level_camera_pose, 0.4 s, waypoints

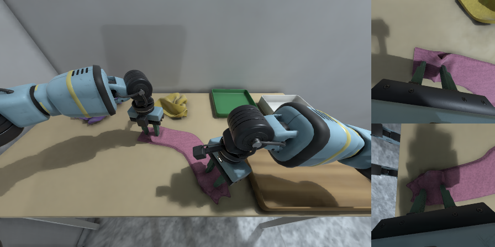R 85 386 150, -19 98 -8, -42 0 91, 36. L -139 388 330, 0 100 0, 98 0 -20, 36. Base. Head 2 46. Camera 405, 0 72 70, 100 0 0
R521597288481598492458500591036 L465597332500600500598500480036 B500500500 E500500

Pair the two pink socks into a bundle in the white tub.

R522597286482598491458501591053 L463597333500600500598500480052 B499500500
